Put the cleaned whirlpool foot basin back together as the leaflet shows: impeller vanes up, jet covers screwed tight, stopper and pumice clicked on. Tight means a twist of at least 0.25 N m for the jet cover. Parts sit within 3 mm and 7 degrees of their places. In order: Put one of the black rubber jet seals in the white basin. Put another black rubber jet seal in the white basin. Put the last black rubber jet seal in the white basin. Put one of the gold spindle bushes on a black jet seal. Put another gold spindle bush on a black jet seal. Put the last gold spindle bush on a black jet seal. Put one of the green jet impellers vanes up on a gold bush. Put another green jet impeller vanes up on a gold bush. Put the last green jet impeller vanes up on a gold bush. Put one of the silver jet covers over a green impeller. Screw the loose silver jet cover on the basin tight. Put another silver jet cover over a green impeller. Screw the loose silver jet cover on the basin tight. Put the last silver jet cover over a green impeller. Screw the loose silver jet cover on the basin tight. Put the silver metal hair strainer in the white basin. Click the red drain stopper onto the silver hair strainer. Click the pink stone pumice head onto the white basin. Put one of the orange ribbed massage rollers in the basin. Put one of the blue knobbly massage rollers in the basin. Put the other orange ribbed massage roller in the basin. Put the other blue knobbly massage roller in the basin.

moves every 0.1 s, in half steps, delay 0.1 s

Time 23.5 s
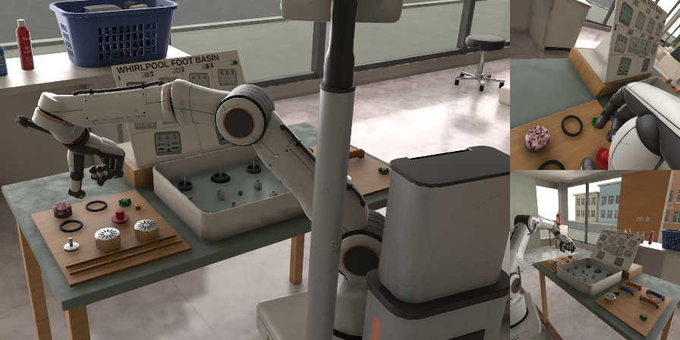C525 R395669574489599505539499592034t522528662i522605663m509562605r486557594l469556585e493598515

R460562469500494504500
R481556485500494504500
R496536498
R502518502
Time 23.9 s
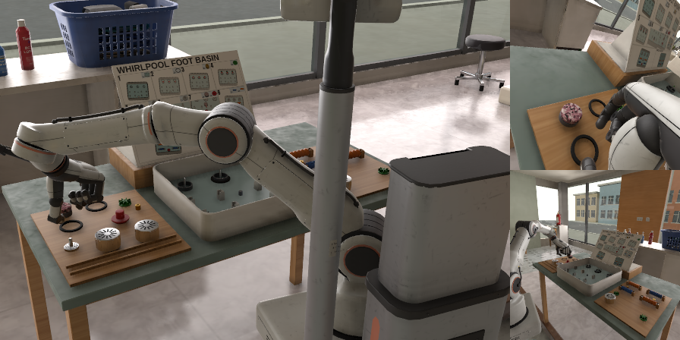C525 R387682568488599505535499594034t522528662i522605663m509562605r486557594l469556585e488603514

R504506502
hold
hold
hold
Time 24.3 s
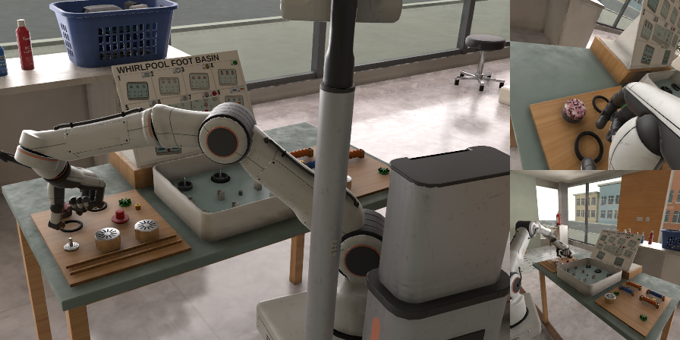C525 R387683568487599505535500594034t522528662i522605663m509562605r486557594l469556585e489602514

R502506500
R500514498
R500514498
R502508498t501502495i501497495
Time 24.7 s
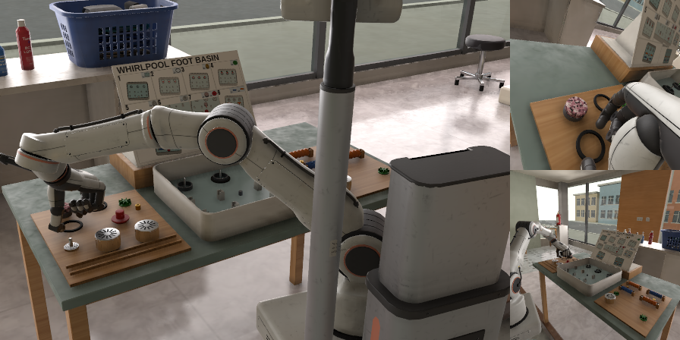C525 R387686568487599505535500594034t522528662i522605663m509562605r486557594l469556585e488603514

R504504498t500502499i500498499r500500499l501500499
R502504500t500504499i500496499m500500496r500500496l501500497
R502502500t500501498i500500499m500499500r499500500l501500500
Rt500501500i501498498m500500499r499500500l501500500
